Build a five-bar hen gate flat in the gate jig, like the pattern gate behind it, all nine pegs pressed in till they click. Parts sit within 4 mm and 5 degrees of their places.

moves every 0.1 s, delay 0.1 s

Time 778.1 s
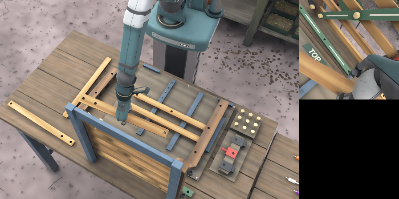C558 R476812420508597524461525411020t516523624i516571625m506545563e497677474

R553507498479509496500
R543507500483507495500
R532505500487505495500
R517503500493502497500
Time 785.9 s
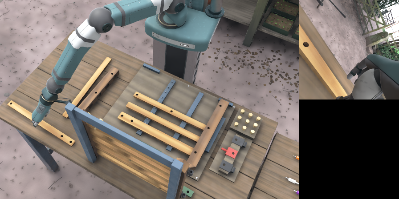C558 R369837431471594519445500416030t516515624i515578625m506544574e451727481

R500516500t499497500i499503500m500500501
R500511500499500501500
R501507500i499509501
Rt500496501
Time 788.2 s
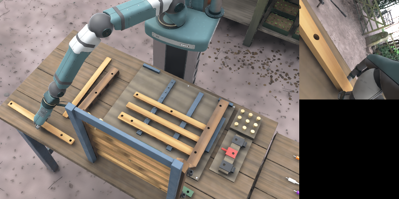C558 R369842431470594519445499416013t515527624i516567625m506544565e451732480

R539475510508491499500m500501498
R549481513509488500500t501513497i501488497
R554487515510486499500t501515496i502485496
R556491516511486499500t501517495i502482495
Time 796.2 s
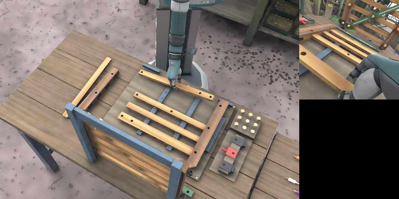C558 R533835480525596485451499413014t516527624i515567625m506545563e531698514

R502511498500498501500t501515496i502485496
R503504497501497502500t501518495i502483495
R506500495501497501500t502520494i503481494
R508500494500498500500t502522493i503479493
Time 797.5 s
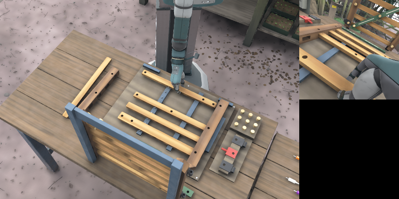C558 R537840477526596486454499411013t516528624i515566625m506545563e534703511

hold
R505500497500500499500
R509500495499500498500
R512500493498501496500
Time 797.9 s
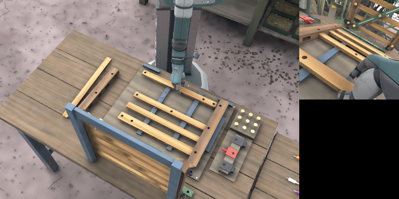C558 R538840476526595486454499411013t516528624i515567625m506545563e535703511

R514501493497503494500
R513501493497503494500
R511500494498502496500
R508500496
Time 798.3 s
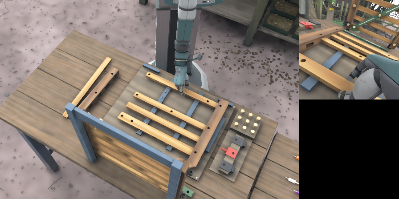C558 R543840474531593482451499413013t515528624i515567625m506545563e538705510

R504500499499500499500
R501500500
hold
Rt501516495i503484495
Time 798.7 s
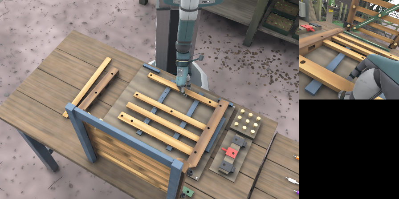C558 R545840472534592480450499413013t515528624i515567625m506545563e539705510

Rt500506499i501494499
Rt500499500i500501500
Rt500497500i500503500
Rt500495500i500505500
Rt500492500i500507500m500499505
Rt500494500i500505500m500499506
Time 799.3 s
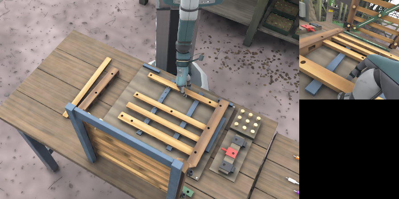C558 R545840472534592480450499413018t514524624i515570625m506545563e539705510

Rm500500506
Rm500500506
Rm500500506
hold
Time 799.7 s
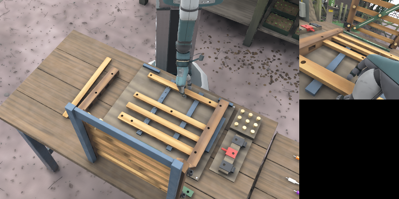C558 R545840472534592480450499413026t514519624i515575625m506544570e539705510

hold
R495489503501502500500
R487479507502504499500
R472480516503508499500
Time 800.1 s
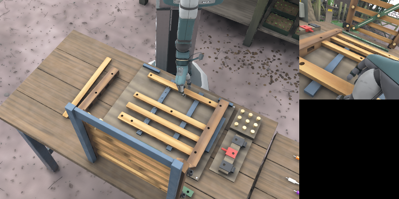C558 R545838473534592480450500414026t514519624i515575625m506544574e539703511

R458487524504512499500
R450491529505515498500
R449493531506516498500
R450494532505517498500
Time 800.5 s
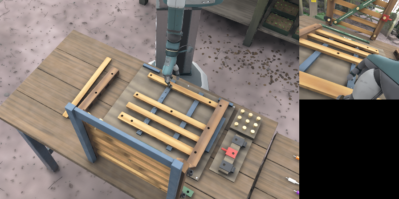C558 R526831484532592479433506426026t514519624i515575625m506544574e528695517

R450494534505517498500
R449495535504518498500
R449496537503519498500
R450497537502519498500
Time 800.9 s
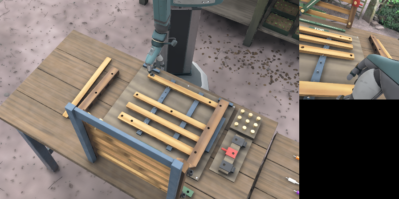C558 R505829498530592477417513446026t514519624i515575625m506544574e513690525

R450497536501519499500
R448498536500520499500
R447500535499520500500
R447502534498519501500
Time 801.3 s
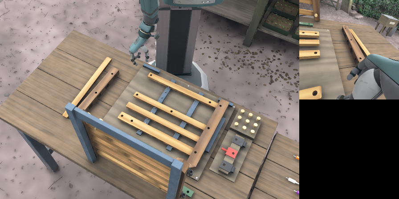C558 R487828511525592470406516469026t514519624i515575625m506544574e498688536

R447503534498519502500
R447504534497518503500
R448504534496518504500
R449505535496517505500
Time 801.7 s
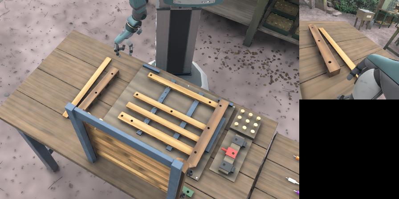C558 R463829526512591460401513499026t514519624i515575625m506544574e485690548

R449506535496516505500
R451506537497515506500
R452506538497515506500
R454507538496515506500
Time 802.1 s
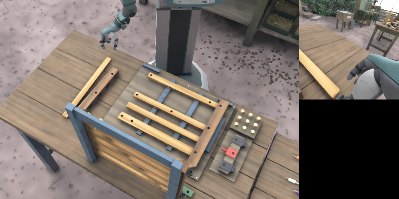C558 R444831538498589455402507519026t514519624i515575625m506544574e475695560

R458507537497513506500
R466505532498510505500
R475503523498508504500
R487502513
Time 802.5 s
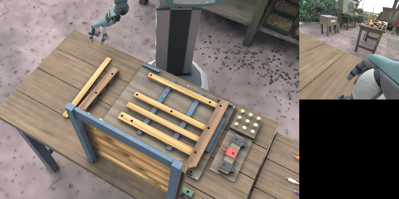C558 R425833554481586452408501538026t514519624i515575625m506544574e468701571

hold
hold
hold
hold
B501500500
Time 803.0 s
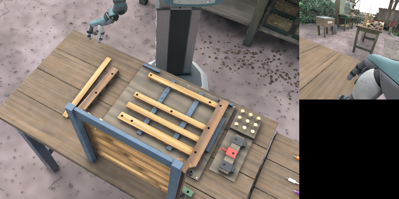C558 R422834556479585452408500540026t514519624i515575625m506544574e467703573

B506500499
B515500498
B527500500
B538501504
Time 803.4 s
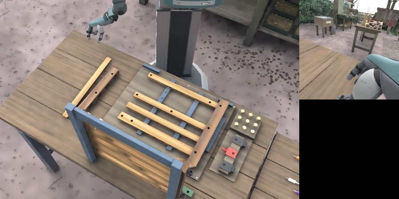C558 R421834555478585452409500542026t514519624i515575625m506544574e466703572

B548501505
B555501501
B560501499
B564501498
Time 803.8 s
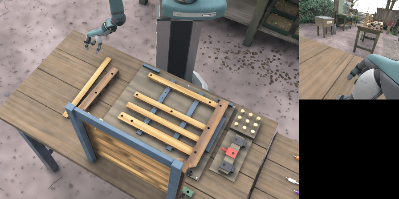C558 R420834537477585453410500543026t514519624i515575625m506544574e465703553

B566502496
B566502495
B563502493
R500500501 B558501491
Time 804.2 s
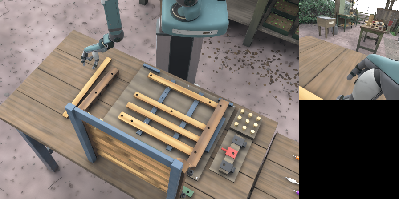C558 R419834507477585453411500545026t514519624i515575625m506544574e464703526

B551501491
B543501493
B534501494
B524501494
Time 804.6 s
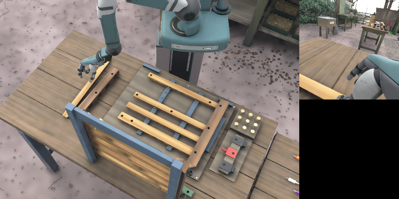C558 R417834490476585454411500546026t514519624i515575625m506544574e462703504

B512501496
hold
hold
hold
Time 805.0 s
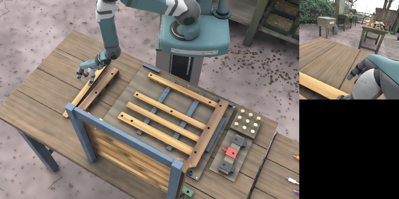C558 R416834485475585454412500547026t514519624i515575625m506544574e462703499

hold
hold
hold
R500501500 B500500500
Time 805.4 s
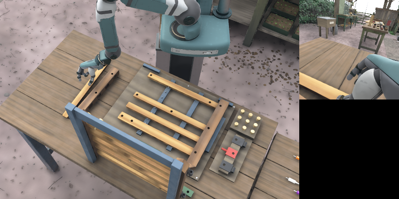C558 R416834485475585454412500547026t514519624i515575625m506544574e462703499

R502509499
R503518499
R502523500499501500500
R502523500
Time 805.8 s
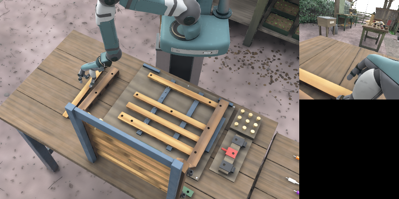C558 R417838485475585454412500547026t514519624i515575625m506544574e460707498

R501518500
R501512500
hold
R500501501
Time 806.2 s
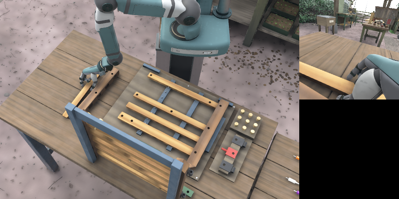C558 R417846485475585453412501548026t514519624i515575625m506544574e457714498

Rt501500501
R500500500
Rt500505500i500495500
Rt500512500i500489501
Rt500512500
Rt500502500i500497500
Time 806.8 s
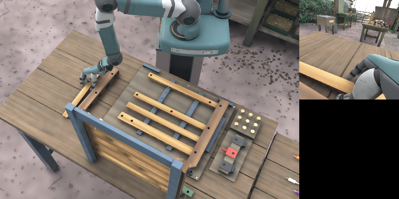C558 R417846485475585453412501548020t515523624i515571625m506544574e457715498

Rt501507498i502492497m500500499
Rt501515495i502485495m500500497
Rt501512497i502489497
R500500500i501491498m500500497
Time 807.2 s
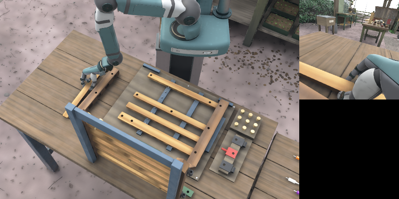C558 R417846485475585453412501548014t515527624i516567625m506544573e457715498

Rt500510498m500500497
Ri501490498m500500497
Rm500500497
R500498500
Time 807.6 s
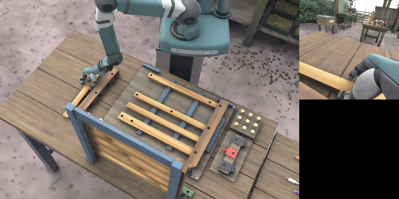C558 R417846485475585453412501548013t515527624i515567625m507544569e457715498

R500487500m500500497
R502475497500499500500
R508466489501496500500
R514464480503493500500t502511497i501489497m500500497
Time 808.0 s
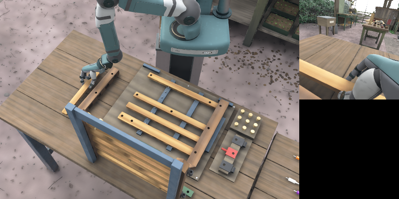C558 R417840484475585453412501547013t515527624i515567625m507544566e459709498

R516472478503492499500t502514496i501486496m500501498
R514483481502493499500t502516495i502484495m500501498
R508491488t502518495i503482495
R503497495500498500500t502520494i503480494
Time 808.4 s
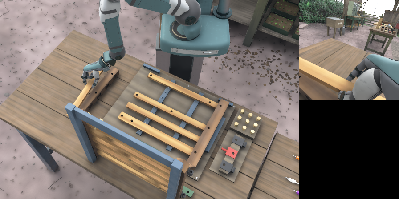C558 R424828476481587454407499537013t515527624i515567625m507545563e466697493

R501500498t502522493i503478493
hold
hold
hold
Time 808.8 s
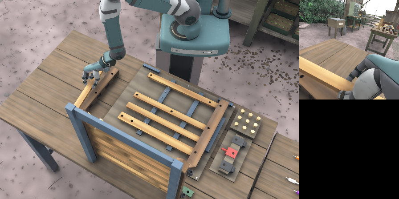C558 R424828475481587454407499536013t515528624i515567625m507545563e466696493

B499500502
B496500509
B491500519
B486500529
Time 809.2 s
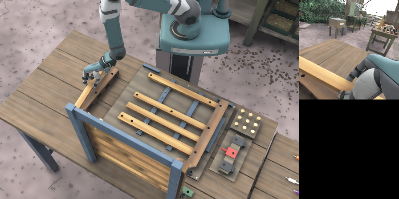C558 R425828474482587454406500535013t515528624i515567625m507545563e467696493

B482499538
R500500500 B478499548
B474499555
B471498561
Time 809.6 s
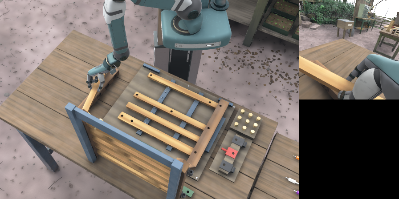C558 R431828470487587452403500525013t515528624i515567625m507545563e470696492

R501499501 B468498568
B466498572
B463497576
B462497580
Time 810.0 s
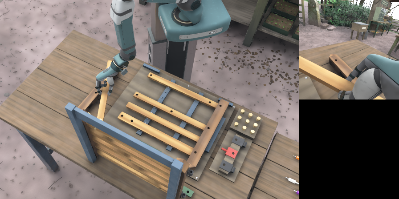C558 R445828462498587450400500503013t515528624i515567625m507545563e478696493

R500500500 B461497581
B462497580
R500500499 B462497580
B463497577
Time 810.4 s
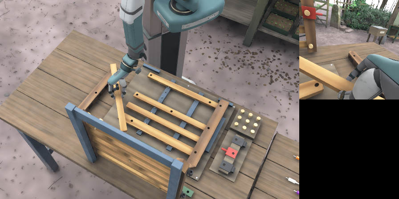C558 R462828458511587451402500478013t515528624i515566625m507545563e486696495

B464497573
B466497569
B468497564
B472498557
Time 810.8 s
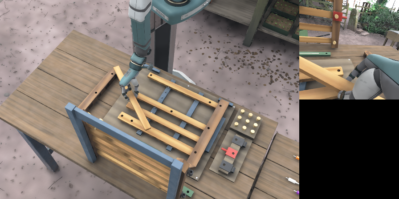C558 R478828458521587455410500457013t515528624i515566625m507545563e493696500

B476498548
B480498542
R500500500 B483499533
B488499524
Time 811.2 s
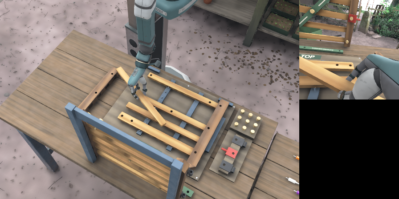C558 R487828460527587458416500445013t515528624i515566625m507545563e497696504

R499500500 B493499515
B497499508
hold
hold
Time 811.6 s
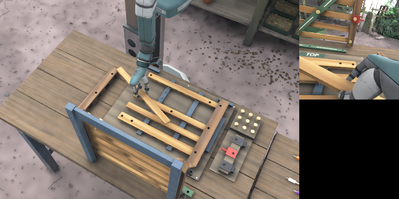C558 R490828461529587459419500441013t515528624i515566625m507545563e498696505

R499499500
hold
hold
hold
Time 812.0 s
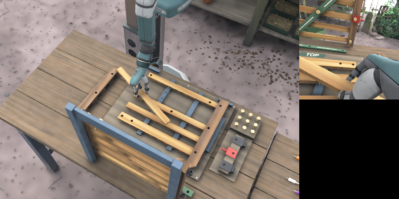C558 R490828461529587459419499441013t515528624i515566625m507545563e498696505

R511494501501497501500 B500500500
R524489502502492502500
R536486503503488503500
R546487504504485503500
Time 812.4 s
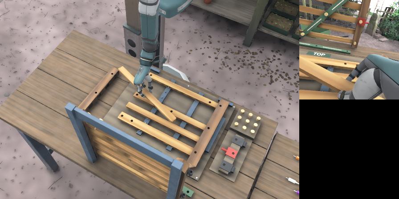C558 R497825461530588464424499435013t515528624i515566625m507545563e501693506

R550491503504483503500
R550497504503483503500
R541501503502486503500
R530502502502490502500
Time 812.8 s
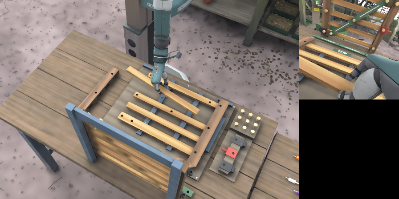C558 R517822464532591476441499419013t515528624i515566625m507545563e513688507

R517502501
R506500501500498500500
hold
R501500500
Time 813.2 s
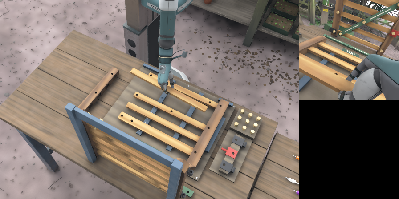C558 R522823464533592479447499415013t515528624i515566625m507545563e518688506

R501502500
R503512500501499500500
R505522500502497501500
R505529501
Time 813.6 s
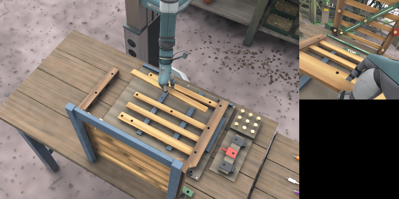C558 R523827464533592480448500414013t515528624i515566625m507545563e518690505

R503530501
R501526501500499500500
R500519500500499501500
R500510498501498502500
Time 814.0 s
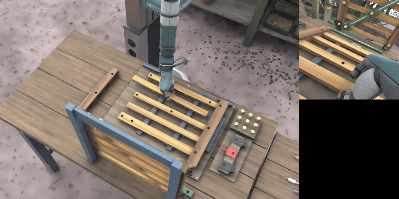C558 R525838464532593482450500413013t515528624i515566625m507545563e519702498

R502502497501496502500
R506499496t501523492i504478492
R508500495
hold
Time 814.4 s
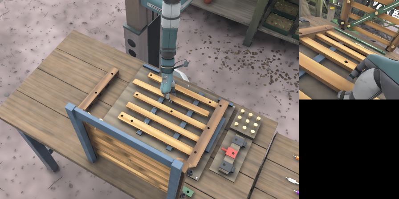C558 R526840463531594484454500411013t516528624i515566625m507545563e520704497

R502500499500500500500
hold
hold
R503500497500500500500
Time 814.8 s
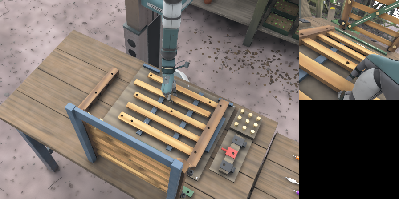C558 R527840463532594484454500411013t516527624i515566625m507545563e521704497

R506500496499500499500
R505500497
hold
hold
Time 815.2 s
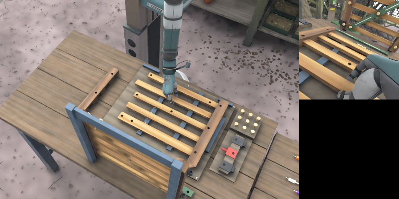C558 R529840462533593483454500411013t516527624i515566625m507545563e522704496

R503500498
R505500496500500499500
R506500496
R506500496499499499500
hold
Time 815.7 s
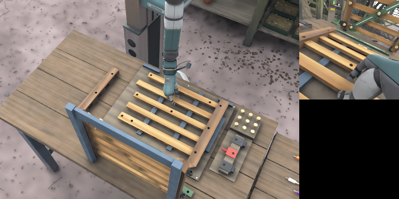C558 R530840461534593483454501411013t516527624i515566625m507545563e523704496

hold
R501499499
hold
R502500499500500499500
R507500496498502497500
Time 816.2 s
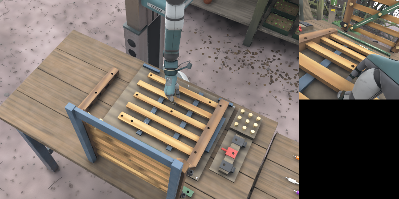C558 R531840460534592483454500411013t516527624i515566625m507545563e523705496

R512500494497503494500
R512500494497503494500
R510501495498502496500
R506500497
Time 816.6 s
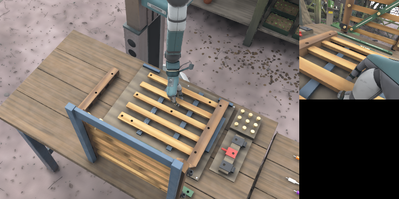C558 R535840458539589478451500413013t516527624i515566625m507545563e526706496

hold
hold
Rt501517495i503484495
Rt501506499i501494499
